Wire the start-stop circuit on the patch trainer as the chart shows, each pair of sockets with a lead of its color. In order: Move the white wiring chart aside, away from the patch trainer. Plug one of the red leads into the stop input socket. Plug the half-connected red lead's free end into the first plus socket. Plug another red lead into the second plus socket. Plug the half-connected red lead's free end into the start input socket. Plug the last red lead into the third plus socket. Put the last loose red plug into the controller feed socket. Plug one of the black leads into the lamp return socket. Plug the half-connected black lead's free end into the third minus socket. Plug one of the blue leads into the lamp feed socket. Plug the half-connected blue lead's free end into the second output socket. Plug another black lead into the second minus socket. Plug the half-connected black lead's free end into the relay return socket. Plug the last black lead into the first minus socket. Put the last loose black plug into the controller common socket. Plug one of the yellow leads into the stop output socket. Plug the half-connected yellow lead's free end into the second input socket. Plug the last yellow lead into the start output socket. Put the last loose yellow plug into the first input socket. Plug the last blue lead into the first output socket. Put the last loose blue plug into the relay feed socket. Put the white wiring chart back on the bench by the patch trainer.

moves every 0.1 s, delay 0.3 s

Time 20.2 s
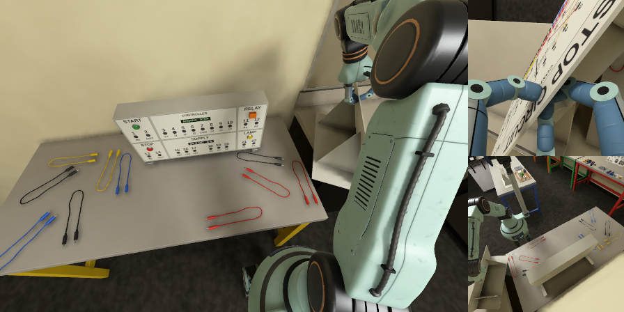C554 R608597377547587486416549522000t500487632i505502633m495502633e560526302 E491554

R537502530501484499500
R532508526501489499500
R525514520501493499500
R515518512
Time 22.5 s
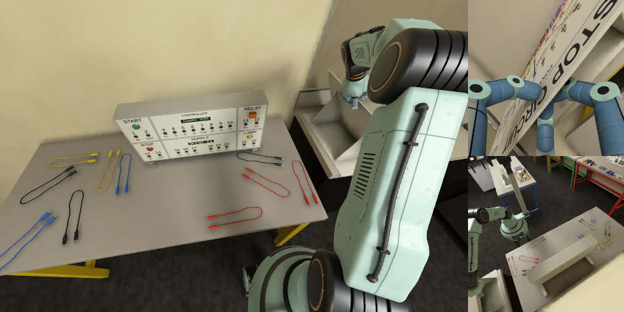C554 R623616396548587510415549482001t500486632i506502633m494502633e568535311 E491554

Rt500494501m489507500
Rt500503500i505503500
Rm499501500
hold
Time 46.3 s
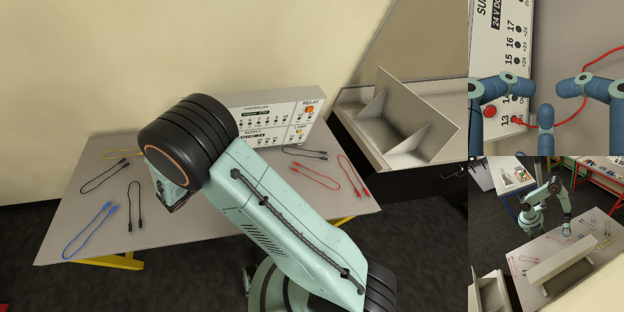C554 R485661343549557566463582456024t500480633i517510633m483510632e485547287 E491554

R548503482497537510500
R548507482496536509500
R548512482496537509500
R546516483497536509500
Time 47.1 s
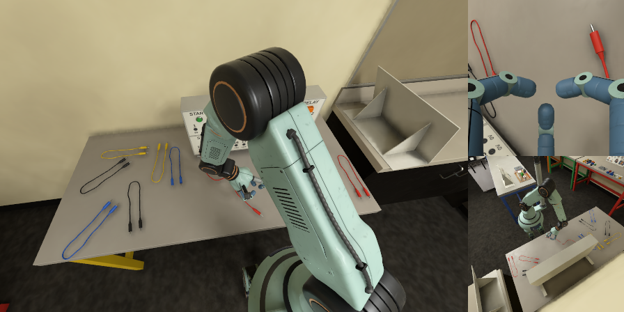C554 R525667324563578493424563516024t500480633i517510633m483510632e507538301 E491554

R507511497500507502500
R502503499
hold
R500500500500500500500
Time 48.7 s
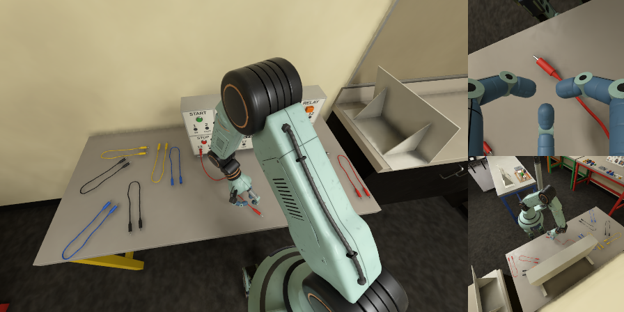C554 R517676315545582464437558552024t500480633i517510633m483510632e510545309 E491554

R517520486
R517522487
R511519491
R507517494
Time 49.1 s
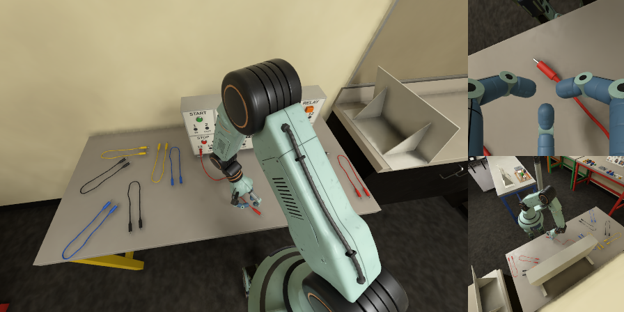C554 R520679313544582463437558552024t500480633i517510633m483510632e510546310 E491554

R504514497500500501500
R502512499
R501509500
R500505500
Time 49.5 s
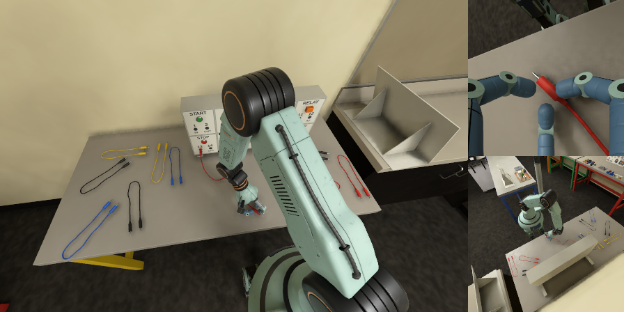C554 R524687310544582463437558552024t500480633i517510633m483510632e509551314 E491554

hold
hold
R501503499499501499500m500503502
R501503499499502499500t500505499i496500501m504500501
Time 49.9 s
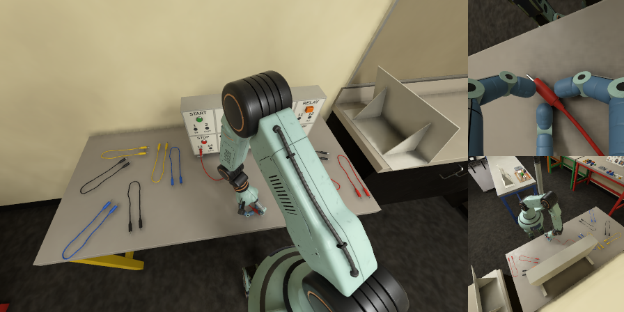C554 R524689310543582464436557552022t500480633i517508632m483508632e509553315 E491554

Ri496499501
Rt500505500m504500501
Rt500504500i495499500m505500500
R501503499t500504500i495499500m505500500
Rt500499500i495499500m505499500
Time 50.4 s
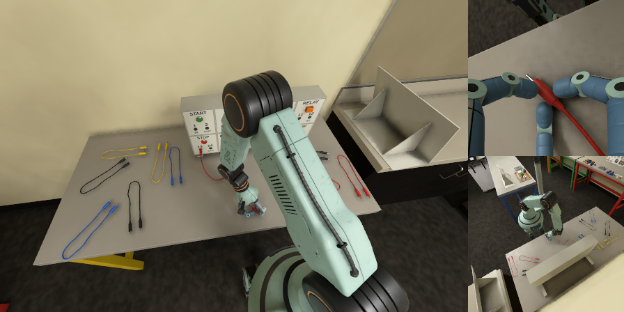C554 R524689310543582463437557553017t500483632i515507632m485507632e509553315 E491554

Rt500500499i499501500m501501500
Rt500502498i496499497m504500497
Rt500504498m505500497
R501501499t500503499
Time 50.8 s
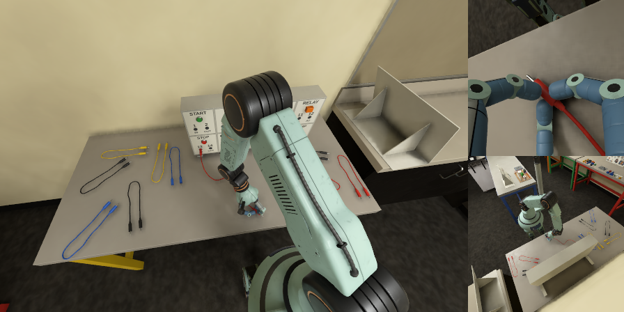C554 R524689310543582463437557553011t500485633i512505633m488505633e509554315 E491554

R500499499
R499497500t500501500i495499497
R499494501m505499497
R499491502
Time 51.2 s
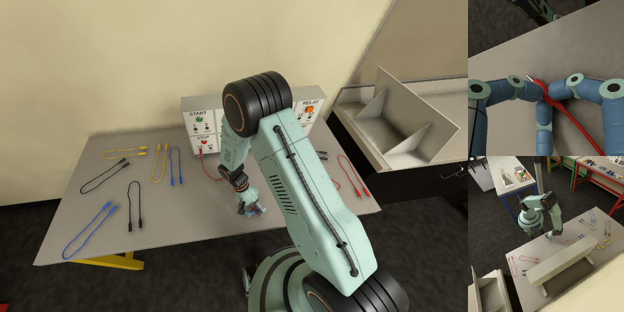C554 R524689310543582463437557553010t500487631i512505632m487505632e509554315 E491554

R498489502
R497487502t500499501m506499497
R497487501
R498491501i495500497
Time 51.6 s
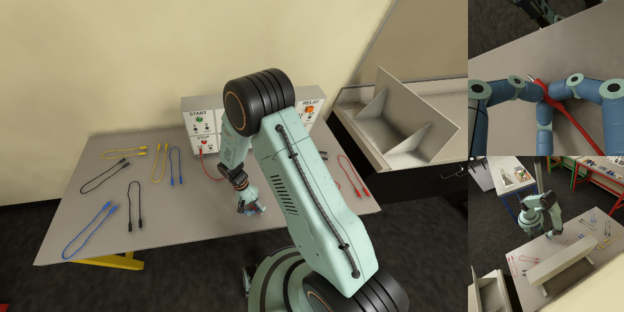C554 R524686310543582462438557553009t500488631i512505632m487505632e510552314 E491554

hold
hold
hold
hold
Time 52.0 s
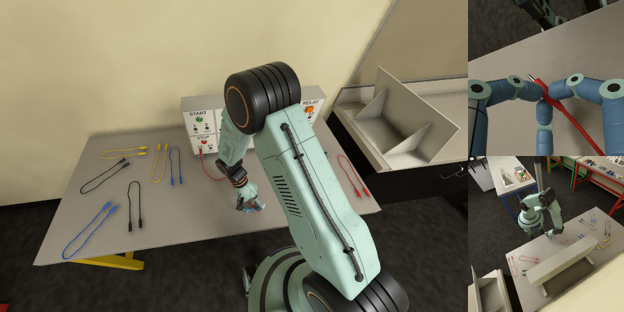C554 R523682311543582462437557553010t500487631i512505632m488505632e511548312 E491554

R499488504500494499500t500501500i494499497m507499496
R497475509499487498500i493499496m507498495
R493463517498479497500
R489457524497472496500m508498495
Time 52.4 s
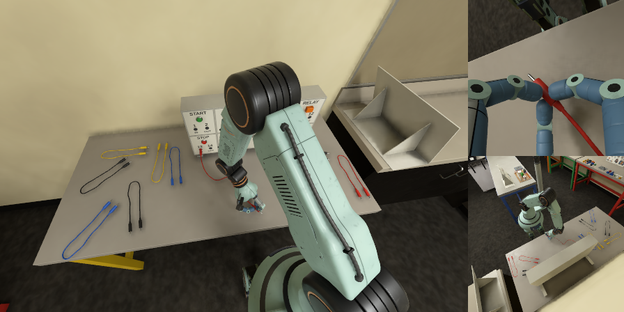C554 R523682311544582463437558552010t500487632i512505632m488505632e511548312 E491554

R487455528496467494500
R486461526496466493500
R486469523497465494500
R486477519497464494500
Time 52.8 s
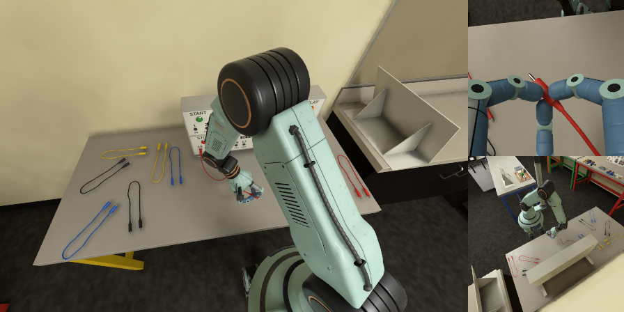C554 R520665320558579478426562526010t500488632i512505632m488505632e509539304 E491554

R486484516496464494500
R486492514496465494500
R487499514497465494500
R487505515497464494500
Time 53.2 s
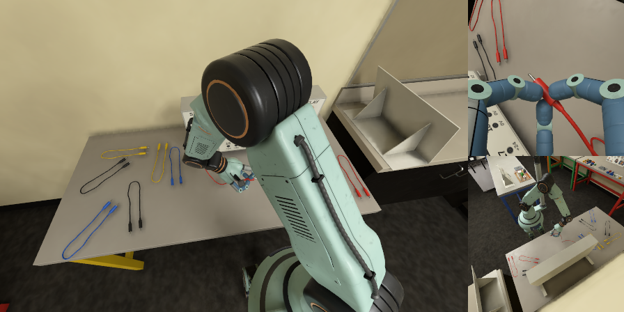C554 R514652330568573508429568483010t500488632i512505632m488505632e506533295 E491554

R487511518497465495500
R487517522497465495500
R486523528497464495500
R486527534497465495500
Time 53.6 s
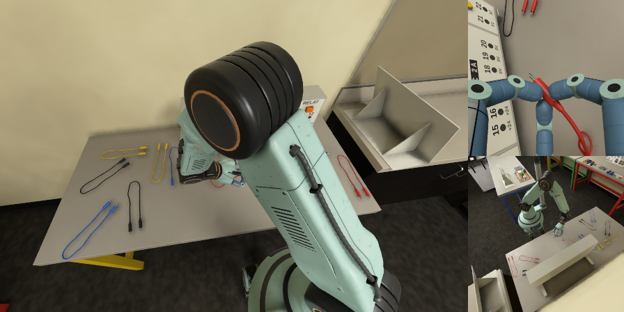C554 R508652338562568539455572447010t500488632i512505632m488505632e502532290 E491554

R486531541497465495500m508499494
R487531546497468496500
R489528546497472497500
R492523542498477498500
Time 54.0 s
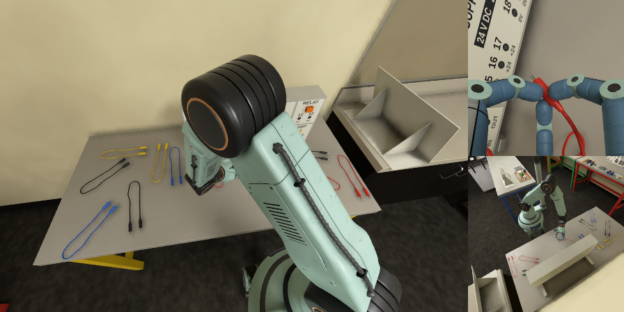C554 R501662351540567563494570429010t500488632i512505632m488505632e499537294 E491554

R494517534499482498500
R497511526499487499500
R499505515500493500500
hold
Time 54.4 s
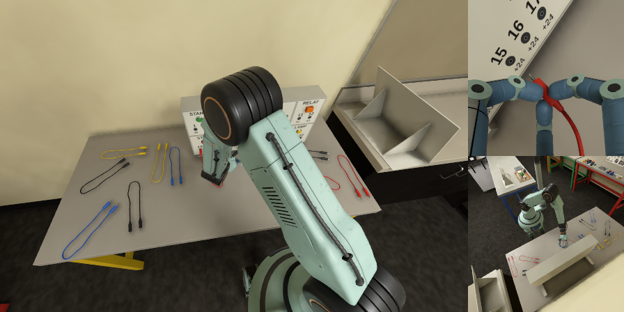C554 R496674370518568571525567430010t500488632i512505632m488505632e502547305 E491554

hold
Ri492499495
hold
hold
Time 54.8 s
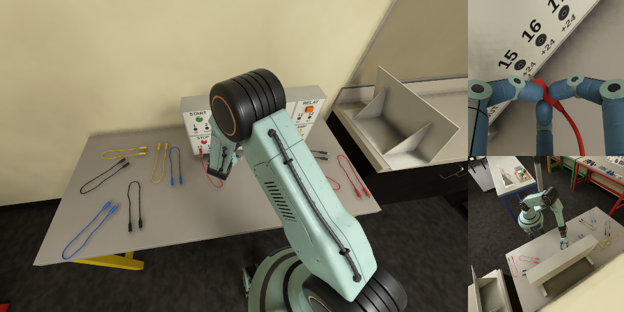C554 R495676375512568572532566432010t500488632i512505632m488505632e505550310 E491554

Rm509499495
R500501501499500500500
R499501505497501500500
R498500509496502499500
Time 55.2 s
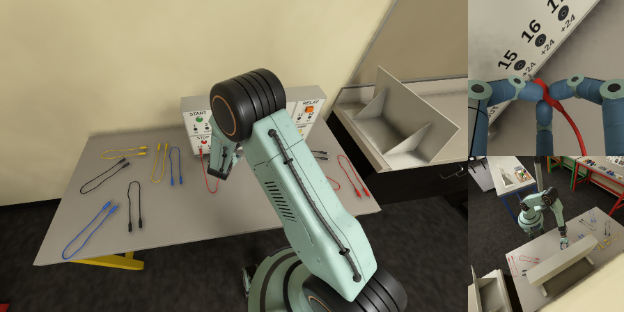C554 R495676375512568572531566432010t500488632i512505632m488505632e505550310 E491554

R497499509497501500500t500500501
R498500508
R499500506
R499501504
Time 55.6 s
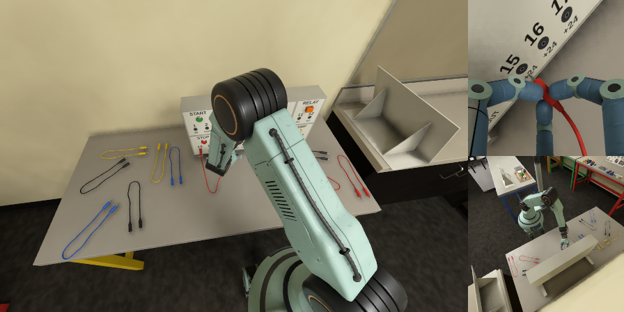C554 R495676378514571569531563429010t500488632i512505632m488505632e505550310 E491554

R499501505
R500500505501500500500
R500499504507498501500
R500500503513496502500t500502497i493497496m506497496
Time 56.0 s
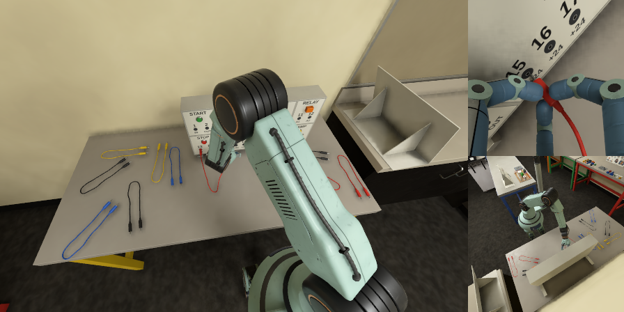C554 R494676380513571569531563429010t500488632i512505632m488505632e506550311 E491554

R499500502515495502500
R499500501515495502500
R499499501515495503500t500501500
R499500501514495503500
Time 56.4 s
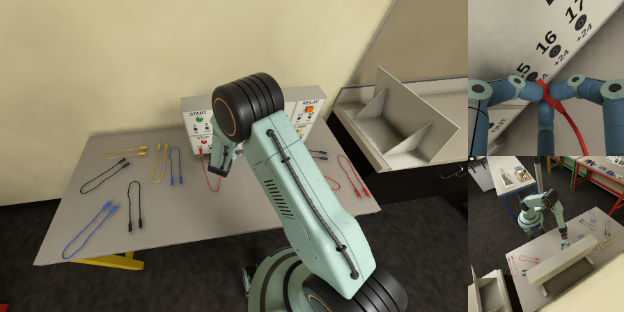C554 R494676381510563577532571438009t500489631i512505632m488506632e505553312 E491554

R499500501508497501500
R499500501503499500500
hold
hold
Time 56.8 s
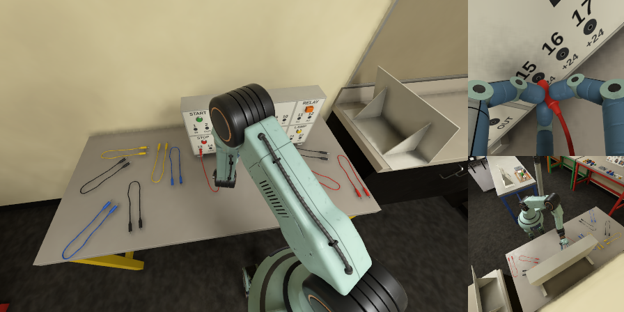C554 R494675382502547588533583455008t500490630i512505632m487505632e503560315 E491554

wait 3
R501500502t500501499i492497495m508497495
R501501504t500505496i486494490m514494491
R501501506t500508494i483491486m518492487
R500500508i483492487
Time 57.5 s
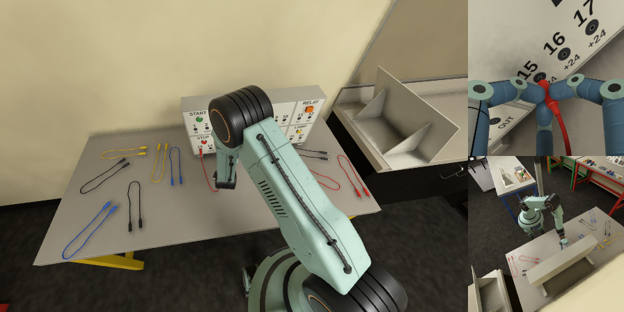C554 R493675382502546589533584457008t500490630i512505632m487505632e502561315 E491554

R500500504t500504498i487494491m513495491
R500499501t500497501i495499497m505499497
R500500499t500492504i502503501m498503501
R500500498t500491504i503504501m497504501
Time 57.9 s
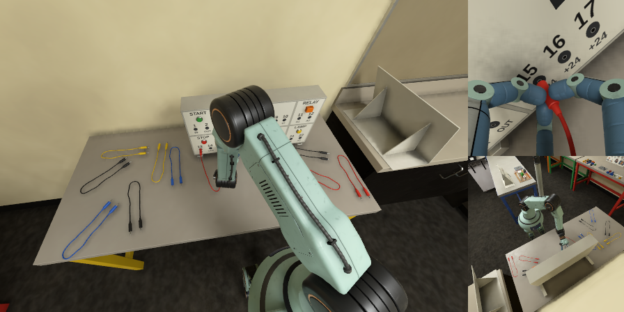C554 R494675383502546589533584456007t500491628i512505632m488505631e503561316 E491554

R501502492t500494503i503504501
R503503486t500504501i500501500m500501500
R503504488i500501500
R502504494i500499500m500499500
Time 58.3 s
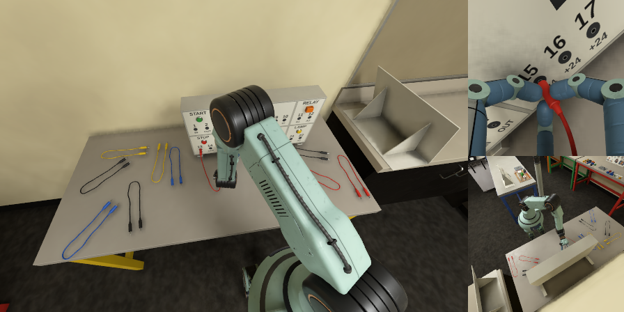C554 R494675383502545589533584457014t500485632i513507632m486507632e503561316 E491554

Ri501500500
Rt500503497i495497497m504497497
R500500501t500504497m505498497
R500499502
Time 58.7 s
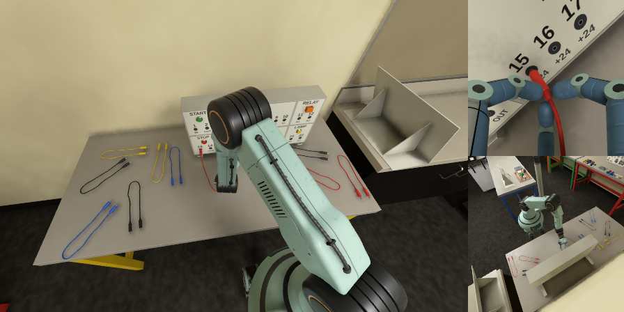C554 R495677378502545589533584457014t500487633i514508633m486508632e502562315 E491554

R499498505
R498498508m501499500
R498498509t500502500m501499500
R499498508t500501500
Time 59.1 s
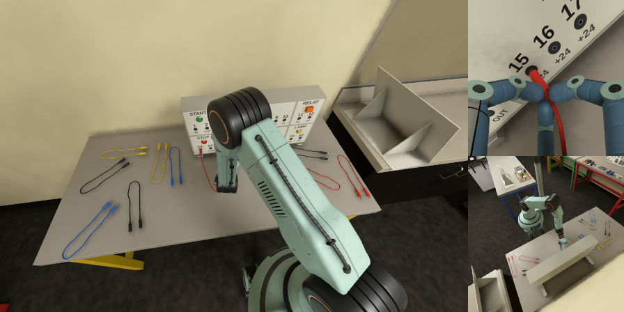C554 R495676379502546589533584457007t500489632i510506630m490506630e502562315 E491554

R498498509
R498498509
R498500508
R499502507
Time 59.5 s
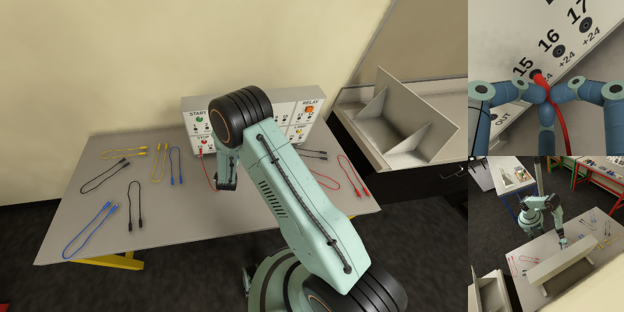C554 R494676381502546589534583456006t500491631i510507630m490507630e502561316 E491554

R500502503
R500500500
hold
hold
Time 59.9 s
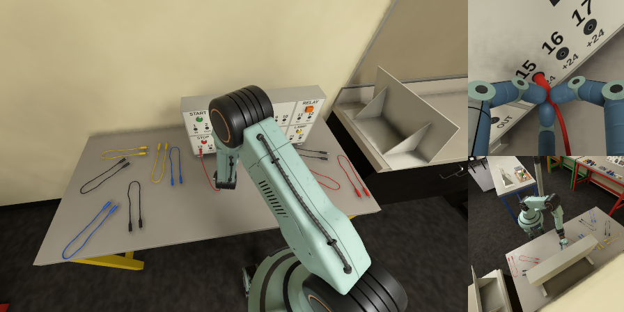C554 R494675382502546589534583456006t500491630i510507629m490507629e502561316 E491554

Rm501499500
R501500501i499500500
Rt500499500i501501500m499501500
R500500500t500496500i503502500m497502500
Rt500494500i505503500m495503500
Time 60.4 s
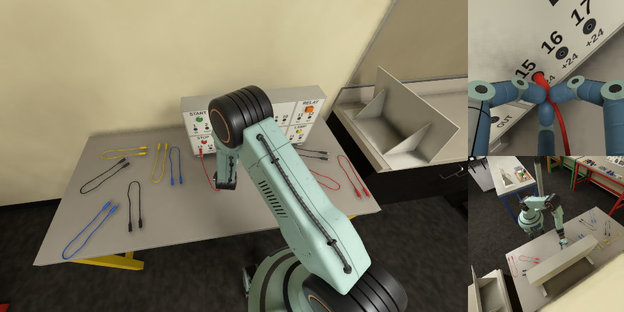C554 R494675381502546589533584456006t500491631i510506630m490506630e502561315 E491554

Rt500492501i505503501m494503501
Rt500493502i504502502m496502502
hold
hold
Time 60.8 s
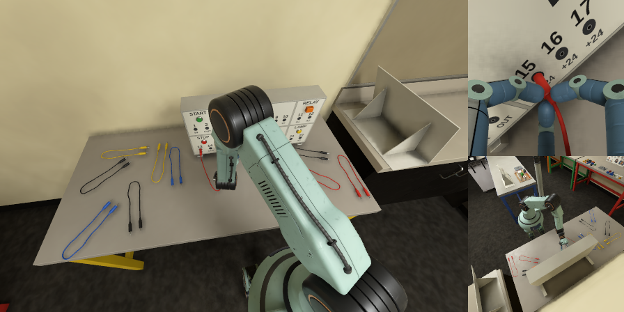C554 R494675381502546589533584456012t500488631i513508630m487508630e502561315 E491554

Rt500499500i501500501
R500500499
R500499497
R500498496
R500497494
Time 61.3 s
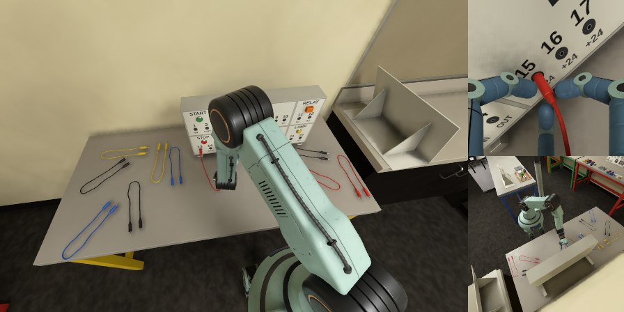C554 R494675381502546589533584456022t500481633i516510632m483510632e502561315 E491554

R500496491
R500492488
R499489486500501501500
R501490484500506503500
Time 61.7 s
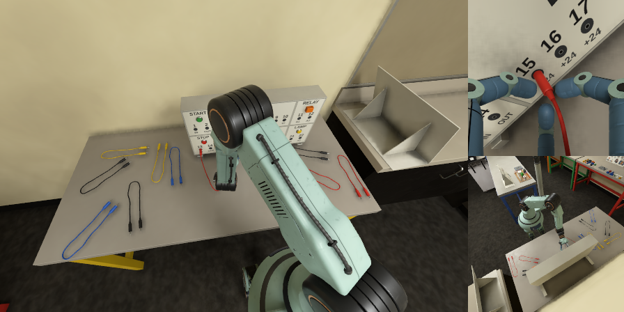C554 R494675379502546589533584456023t500481632i517510632m483510632e502560314 E491554

R504491483499512505500
R509490483499519508500
R516490482500526511500
R522490484501531513500
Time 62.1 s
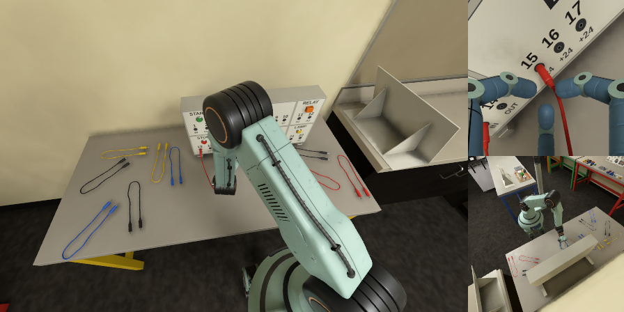C554 R494671373504546589530584455023t500481632i517510632m483510632e500556311 E491554

R526491487502534515500
R527493491503535516500
R528494493503536516500
R529494495504536516500
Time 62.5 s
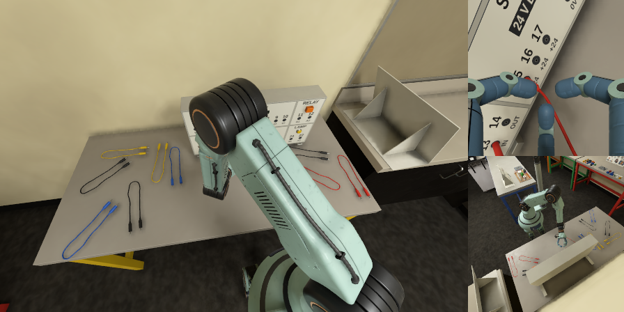C554 R501666366528548583499587450023t500481632i517510632m483510632e497551304 E491554

R528495497505535515500
R529495498505536516500
R528496499506535516500
R527496500506535515500
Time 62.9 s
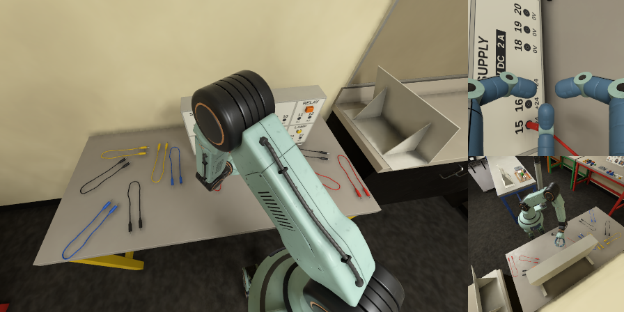C554 R514664362554554565456584466023t500481632i517510632m483510632e499547304 E491554

R526497501506534515500
R527497501507535515500
R527497501507535515500
R527497502507535514500
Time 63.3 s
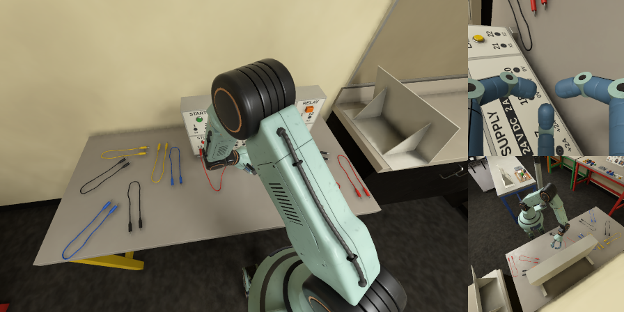C554 R526662360567564537430571505023t500481632i517510632m483510632e507544307 E491554

R527497502507535513500
R527498502507535513500
R527499502507535513500
R527499502507536513500
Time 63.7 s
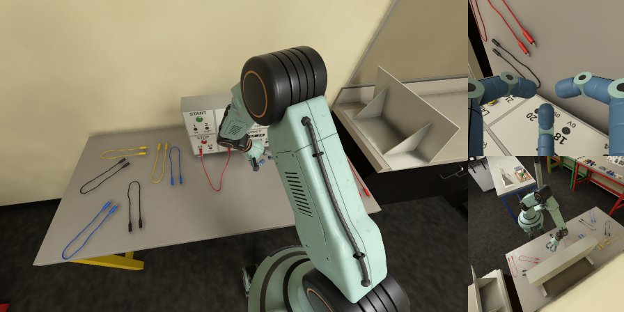C554 R537661360564576510430552549023t500481632i517510632m483510632e519541311 E491554

R527499502506535512500
R526499502506535512500
R526500502506536512500
R526500503506535511500
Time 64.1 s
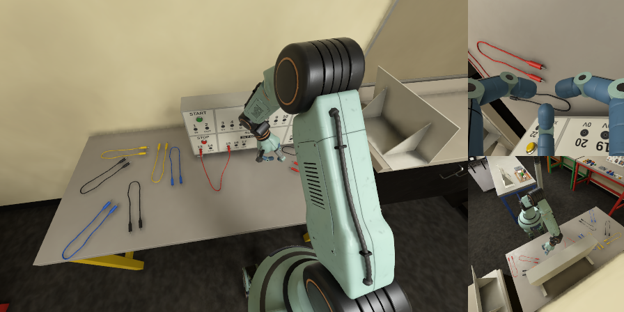C554 R549661360547587488459533585023t500481632i517510632m483510632e533539314 E491554

R526501502506535511500
R526502502505536511500
R526502502504536510500
R525503502504536510500
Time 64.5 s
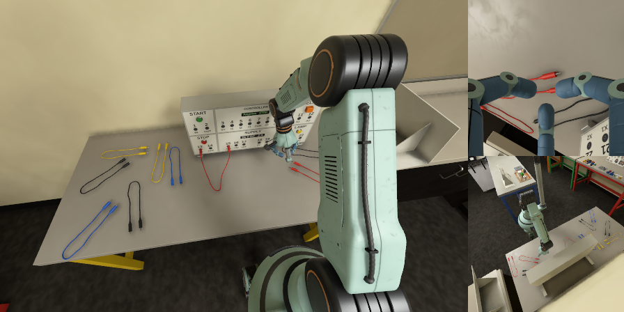C554 R559661361522595478505521598023t500481632i517510632m483510632e547538315 E491554

R524504502504536511500
R524504502503536511500
R524505502503536511500
R522506502502536511500
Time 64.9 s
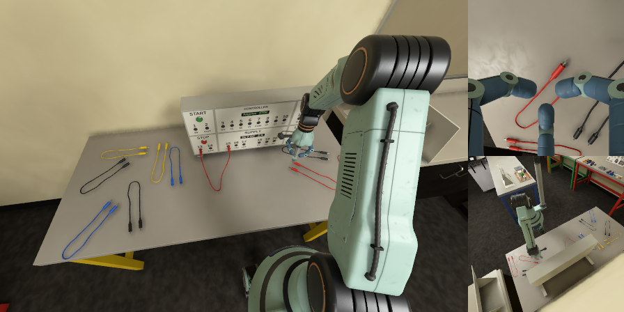C554 R570662362495598480553519583023t500481632i517510632m483510632e561538315 E491554

R521507501501536511500
R520508501501536511500
R519510502500536512500
R517512502499536513500
